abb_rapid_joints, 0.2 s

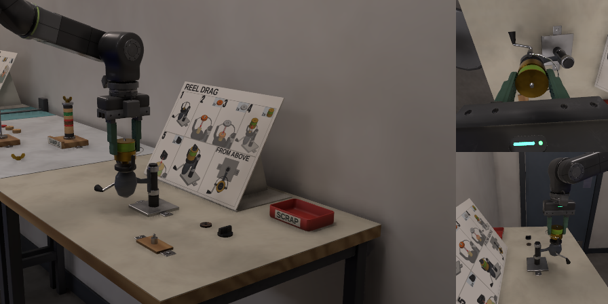R joints -28 45 62 0 72 -80, 620 228 163, 0 0 -100, 95 31 0, 48. Torso joints 488. Camera 364 -1087 469, 35 91 -23, 93 -36 1
MoveAbsJ [-28.3,45.5,62.4,0.1,72.1,-80.1], vmax, fine, tool0;
g_MoveTo 47.8;
Set_torso [488.3];

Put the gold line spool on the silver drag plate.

MoveAbsJ [-28.4,45.8,62.6,0.1,71.6,-80.0], vmax, fine, tool0;
g_MoveTo 41.9;
